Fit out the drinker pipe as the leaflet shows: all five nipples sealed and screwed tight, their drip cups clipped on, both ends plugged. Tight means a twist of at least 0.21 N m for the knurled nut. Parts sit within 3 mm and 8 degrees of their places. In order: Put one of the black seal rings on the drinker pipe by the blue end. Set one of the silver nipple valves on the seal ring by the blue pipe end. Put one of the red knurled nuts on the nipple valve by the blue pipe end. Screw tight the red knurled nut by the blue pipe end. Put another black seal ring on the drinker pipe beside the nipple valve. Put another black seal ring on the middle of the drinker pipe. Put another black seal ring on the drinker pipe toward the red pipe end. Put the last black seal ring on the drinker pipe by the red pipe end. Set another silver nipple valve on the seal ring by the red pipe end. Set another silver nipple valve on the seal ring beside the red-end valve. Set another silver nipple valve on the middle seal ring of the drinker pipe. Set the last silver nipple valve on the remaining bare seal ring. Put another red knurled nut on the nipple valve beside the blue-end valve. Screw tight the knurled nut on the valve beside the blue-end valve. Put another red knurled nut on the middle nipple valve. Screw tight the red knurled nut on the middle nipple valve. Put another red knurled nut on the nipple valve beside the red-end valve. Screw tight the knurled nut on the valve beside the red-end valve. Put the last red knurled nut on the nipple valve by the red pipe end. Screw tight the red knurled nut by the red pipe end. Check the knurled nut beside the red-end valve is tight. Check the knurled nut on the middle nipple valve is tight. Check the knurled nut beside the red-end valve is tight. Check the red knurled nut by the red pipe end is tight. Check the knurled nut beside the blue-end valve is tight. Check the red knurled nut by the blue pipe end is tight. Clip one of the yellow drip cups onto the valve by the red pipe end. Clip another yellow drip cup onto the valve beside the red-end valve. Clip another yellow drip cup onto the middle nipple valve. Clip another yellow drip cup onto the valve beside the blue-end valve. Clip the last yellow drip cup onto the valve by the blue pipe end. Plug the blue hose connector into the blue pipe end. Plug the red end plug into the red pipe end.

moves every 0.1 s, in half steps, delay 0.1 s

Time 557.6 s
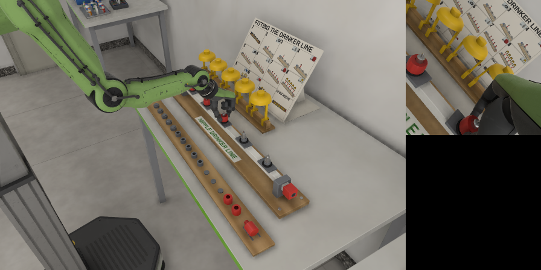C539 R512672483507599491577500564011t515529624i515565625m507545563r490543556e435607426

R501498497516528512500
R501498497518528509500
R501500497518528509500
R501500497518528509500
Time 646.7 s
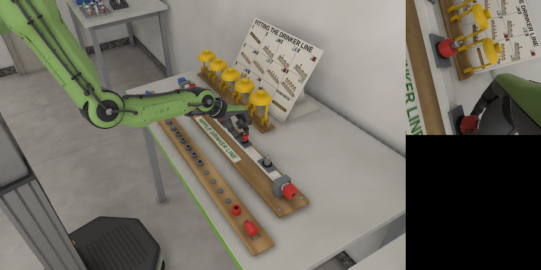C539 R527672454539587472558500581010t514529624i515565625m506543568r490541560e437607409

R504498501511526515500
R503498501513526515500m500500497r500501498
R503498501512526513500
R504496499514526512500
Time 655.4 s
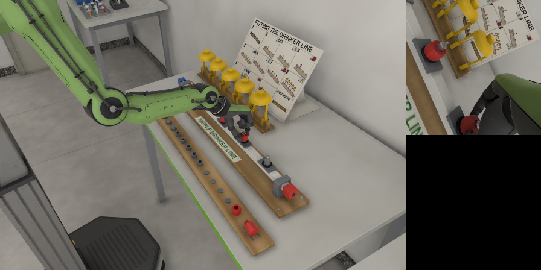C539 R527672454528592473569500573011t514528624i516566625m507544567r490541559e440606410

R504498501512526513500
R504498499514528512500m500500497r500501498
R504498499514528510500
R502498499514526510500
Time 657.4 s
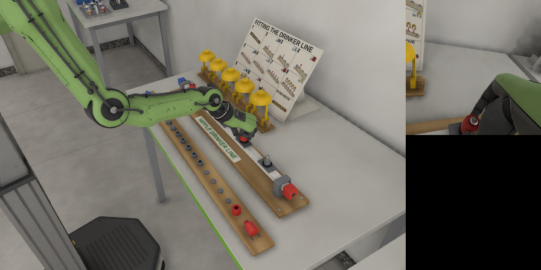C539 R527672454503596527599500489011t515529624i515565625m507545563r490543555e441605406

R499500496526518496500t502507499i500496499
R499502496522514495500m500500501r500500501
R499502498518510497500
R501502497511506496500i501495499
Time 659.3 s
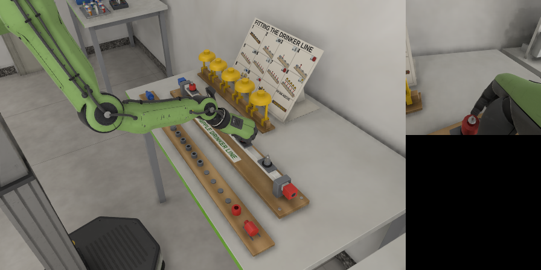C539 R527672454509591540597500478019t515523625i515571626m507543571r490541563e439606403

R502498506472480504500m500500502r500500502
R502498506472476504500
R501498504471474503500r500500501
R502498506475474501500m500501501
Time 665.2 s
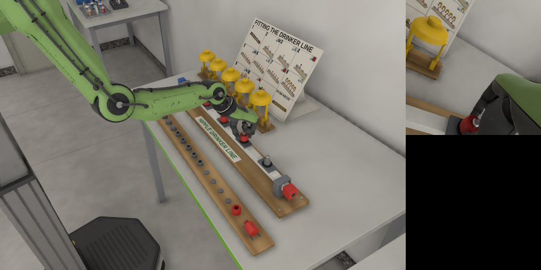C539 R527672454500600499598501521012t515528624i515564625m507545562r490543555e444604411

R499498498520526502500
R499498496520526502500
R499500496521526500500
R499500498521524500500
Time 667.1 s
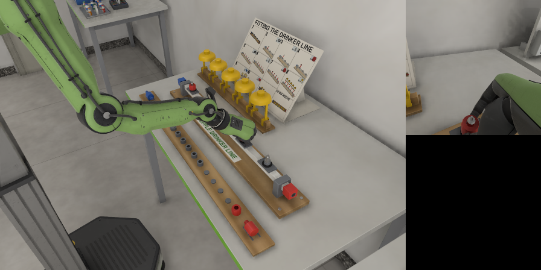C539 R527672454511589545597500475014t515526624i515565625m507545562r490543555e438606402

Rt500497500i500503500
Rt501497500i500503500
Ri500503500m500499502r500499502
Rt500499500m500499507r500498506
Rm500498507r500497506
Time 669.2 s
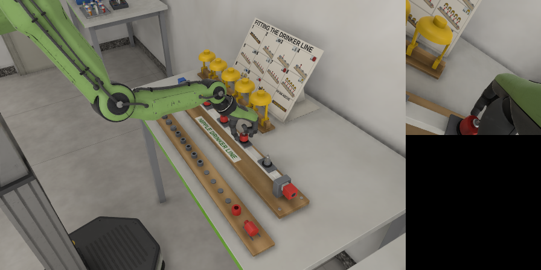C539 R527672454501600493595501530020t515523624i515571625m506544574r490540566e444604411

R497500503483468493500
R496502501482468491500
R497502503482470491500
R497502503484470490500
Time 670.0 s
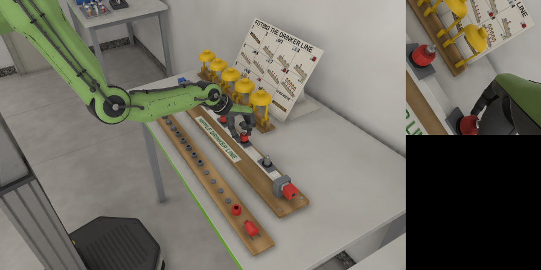C539 R527672454523594474573501568020t515523624i515571625m506544574r490540566e441606411

R494502500485470484500
R496502501486472483500
R496502499488472481500
R496502499488474481500
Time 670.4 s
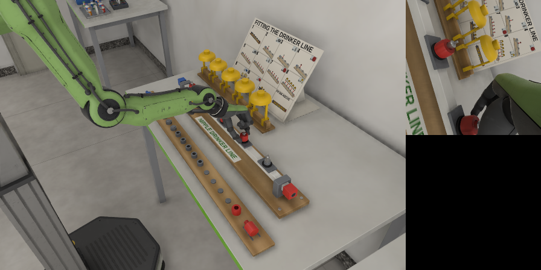C539 R527672454540587472558500582020t515523624i515571625m506544574r490540566e438607409

R496502499488476483500
R496502501492484488500
R498502501498492492500
hold
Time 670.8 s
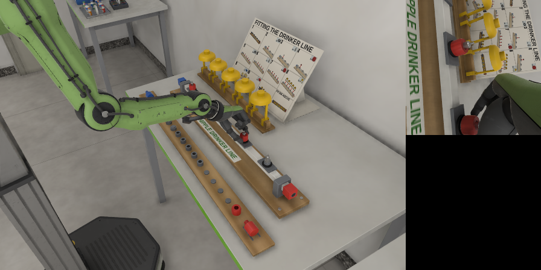C539 R527672454553580473545501589020t515523624i515571625m506544574r490540566e435608407

R500500500500500500500
hold
hold
R500500500t500505500i500495500
hold
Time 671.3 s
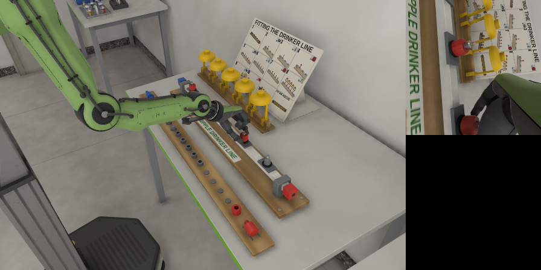C539 R527672454553580473545500589020t515523624i515571625m506544574r490540566e435608407

Rt500505500i500494500
Rt500504500i500499500
Rt501504499i501494498m500500499
Rt501510497i502488496m500500497r500500497
Rt501515496i502483495
Rm500500497r500500497
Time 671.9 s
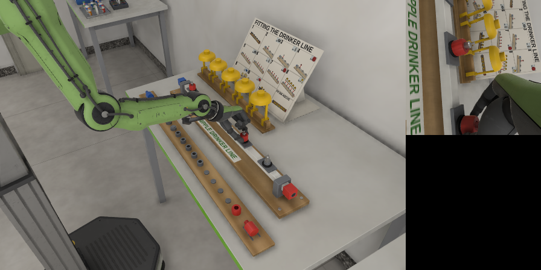C539 R527672454553580473545500589013t515528624i515567625m506544573r490540565e435608407

R500498500501504504500m500500497r500500497
R500498500505510509500m500500497r500500497
R502498499509518514500m500500497r500500497
R502498499509522516500
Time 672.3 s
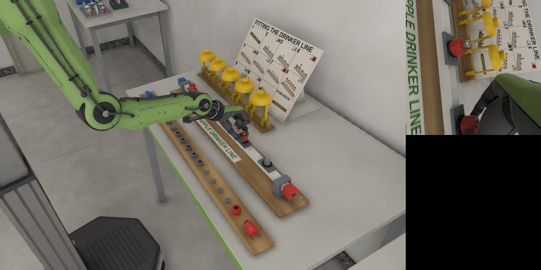C539 R527672454550582472548501588012t515528624i515566625m507544569r490540561e436608408

R502498499512524517500m500500497r500501497
R502498499512526517500
R504498499511526515500t503514496m500500497
R504498499513526515500m500500497r500501499
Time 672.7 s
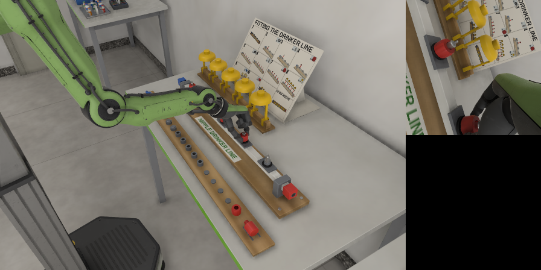C539 R527672454535589472562500579012t513528624i515566625m507544566r490541558e438607409

R502498499512526513500
R502498499512526513500
R504498499514526512500m500501499r499501499
R504498499514528510500
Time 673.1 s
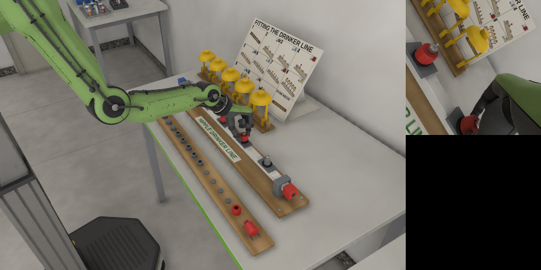C539 R527672454521594475575501566012t514528624i515566625m507544563r490542557e441606411

R502498499516528510500
R502498499516528510500
R501498497515528508500
R503498497515526508500
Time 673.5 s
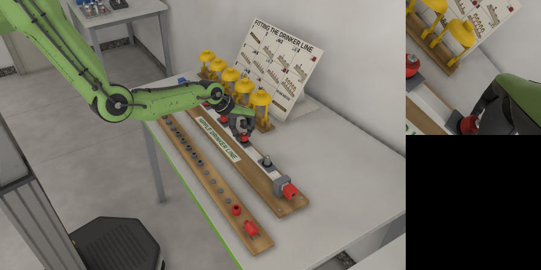C539 R527672454510598482587500550012t514528624i515565625m507545562r489543556e443605412

R501498497514526506500t504515496i502486496
R501498497516526505500
R501500497516528505500
R501500497516528505500
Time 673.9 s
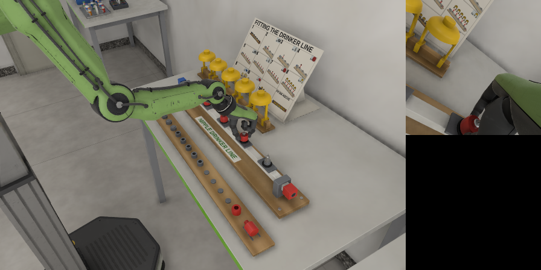C539 R527672454503600492594500533012t514528624i515565625m507545562r489543556e444605411

R501500496518528505500
R501500496518526503500
R501500496520526502500
R499498498520526502500
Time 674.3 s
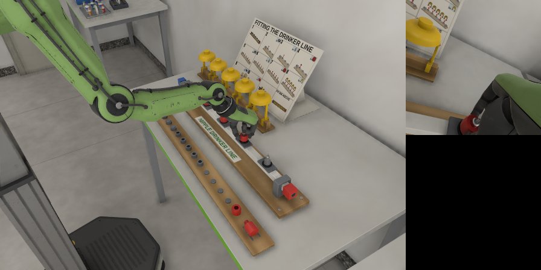C539 R527672454499600504599500514012t514528624i515565625m507545562r489543556e444605410

R499498498521524500500
R499500496521524500500
R499500496523524499500
R499500496524522497500
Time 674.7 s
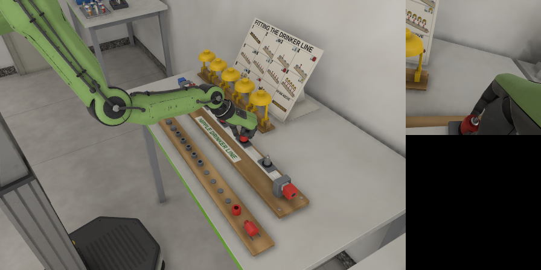C539 R527672454500598519600500496012t514528624i515565625m507545562r489543556e442605408

R499500496524520497500
R499500496526520496500
R499500496524516495500
R499500496522512495500
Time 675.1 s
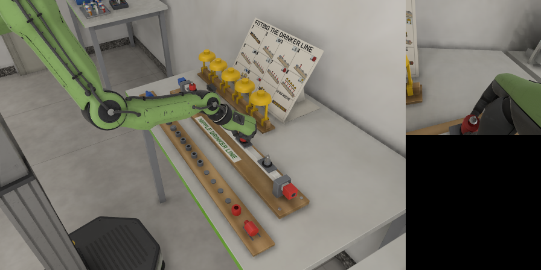C539 R527672454506593535598500481011t514529624i515565625m507545562r489543556e440606404

R501500497515508495500
hold
R500500500502502499500
hold
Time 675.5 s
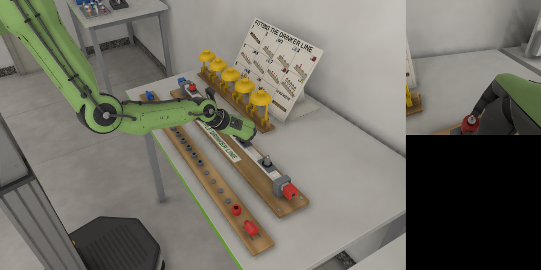C539 R527672454512589545597500475011t514528624i515565625m507545562r489543556e438606402

hold
Rt502508498i501493498
Rt501500500i500499500
Rt500498500i500501500
Rt500498500i500503500
R500500500t500497500i500504500
hold
Rt500498500m500500501r500500501
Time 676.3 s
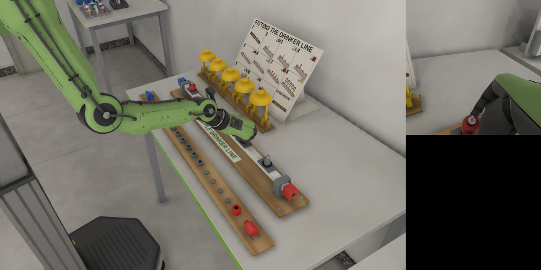C539 R527672454511589545597500475016t514525624i515568625m507545562r489543556e438606402

Ri500501500m500499505r500499505
R500500500494496502500t501499500m500498507r501497506
R501498504484492503500i500501500m500498508r501498507
R502496506476486505500m499500506r500499505
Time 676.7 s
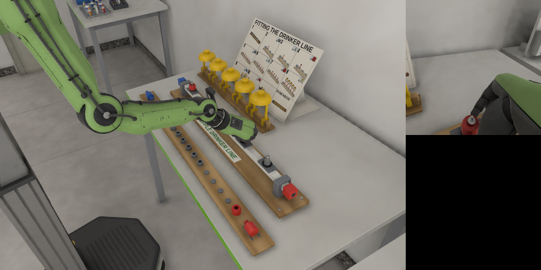C539 R527672454511589544597500475018t514523624i515570625m507544567r490541560e438606402

R502498506472480504500m500500502
R502498506470478505500m500500502r500500502
R500500506472476504500m500500502
R500498506473474502500
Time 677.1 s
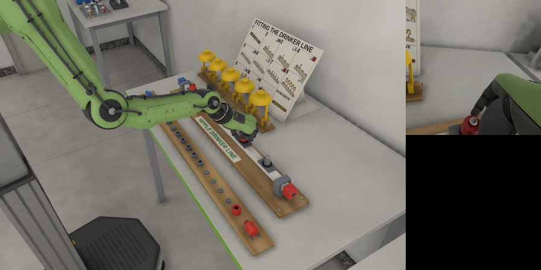C539 R527672454503596527599500488019t515523624i515571625m507543572r490540565e441605406

R499500504475472501500m500501501
R499498504477472499500
R499500504479472498500
R499500504479470498500
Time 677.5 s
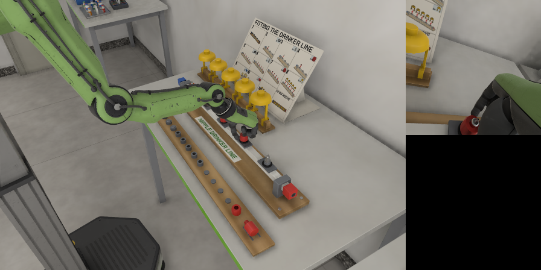C539 R527672454499600510600500507019t515523624i515571625m507543574r490540566e443605409

R499500504478470496500
R499500504480470496500
R497500503481470493500
R497500503483470493500
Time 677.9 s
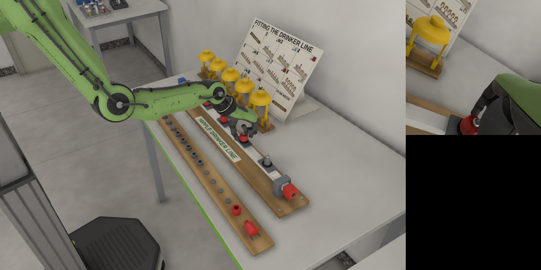C539 R527672454501600495596501528019t515523624i515571625m507543574r490540566e444604411

R497500503483470493500
R497500503482468491500
R497502503482468491500
R496502501482470491500
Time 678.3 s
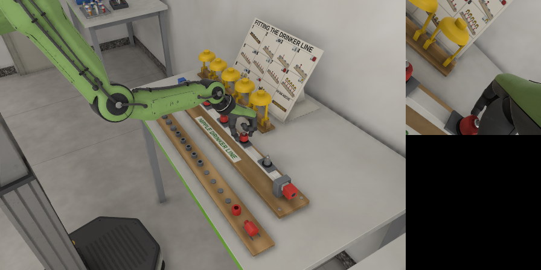C539 R527672454509598483588500548019t515523624i515571625m507543574r490540566e443605411

R496500501484470488500
R497500503485470486500
R495502504485470486500
R494502502485470486500
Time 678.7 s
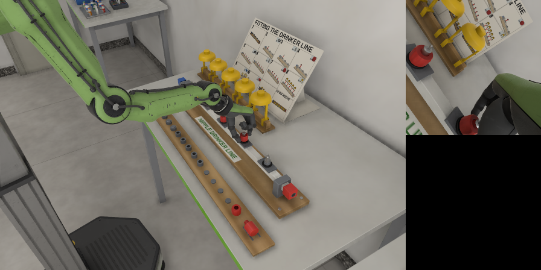C539 R527672454522594475575500566019t515523624i515571625m507543574r490540566e441606411

R494502502485470484500
R494502500486472483500
R494502500488472481500
R496502499488474481500
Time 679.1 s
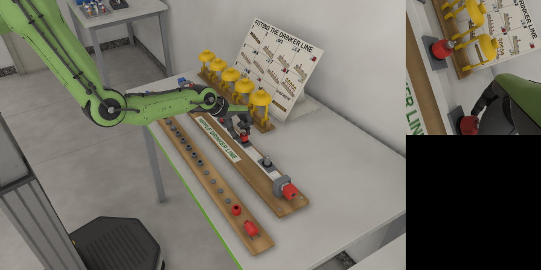C539 R527672454537588471560501580019t515523624i515571625m507543574r490540566e438607409

R496502501490476482500
R498500501492484488500
R498500501496492493500
hold
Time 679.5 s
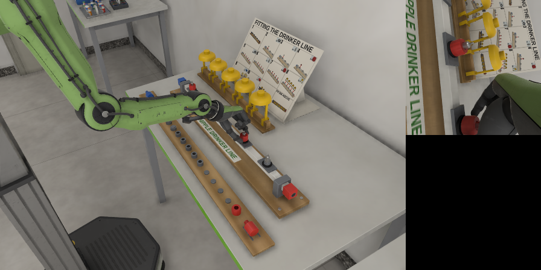C539 R527672454552581473546501589019t515523624i515571625m507543574r490540566e435608407

hold
hold
Rt500505500i500495500
hold
Ri500495500
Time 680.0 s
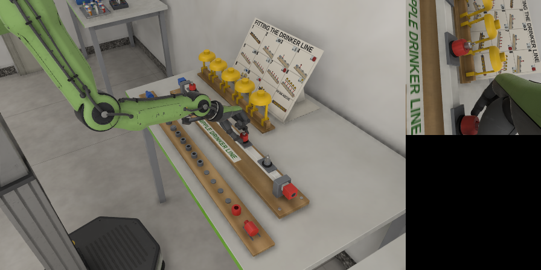C539 R527672454553580473545501589018t515524624i515570625m507543574r490540566e435608407

Rt500504500
Rt500499500i500499500
Rt500505499i501493499r500500499
Rt501511497i502487497m500500497r500500497
Rt501515496i502484495
R500500500501504504500m500500497r500500497
R502500499505512509500t501516496i502484495m500500497r500500497
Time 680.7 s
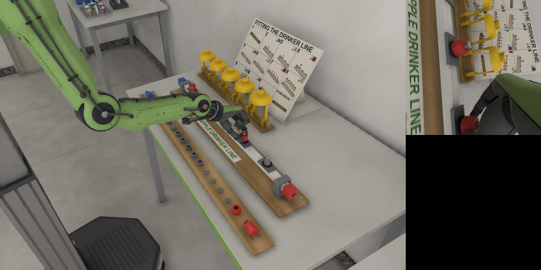C539 R527672454553580473545500589011t515529624i515565625m507544572r490540563e435608407

R502498499509518514500m500500497
R504498499509522516500m500500497r500500497
R504498501512524517500m500500497
R504498499512526517500t503516495m500500497r500501497
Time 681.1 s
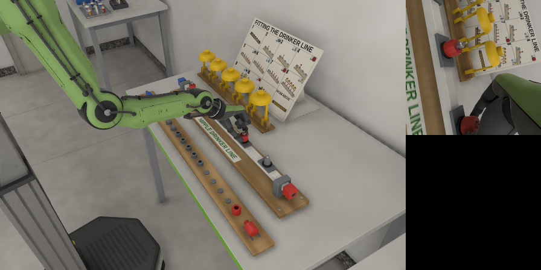C539 R527672454543586472554500584010t514529624i515565625m507544568r490540560e437607409

R504500499511526515500
R504500499513526515500m500500497r500501498
R504500499512526513500
R504500499512526513500
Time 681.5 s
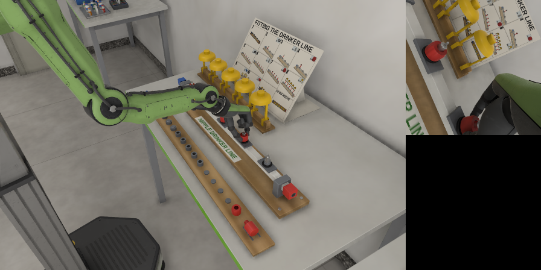C539 R527672454528592473568500573010t515529624i515565625m507544565r490541557e440606410

R504500499514528512500t502515496m500501499r500502499
R504500499514528510500
R504498499514528510500
R503500497516528510500
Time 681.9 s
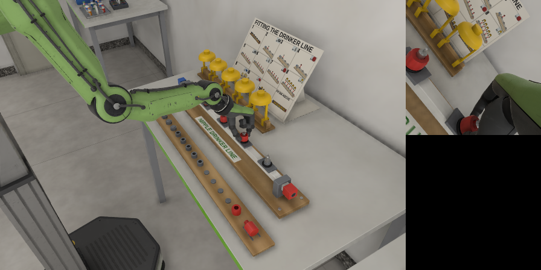C539 R527672454515596478581500558011t515529624i515565625m507545563r490543556e442605411

R503500497515528508500
R503500497515526508500
R501500497515526508500
R501500497516528505500
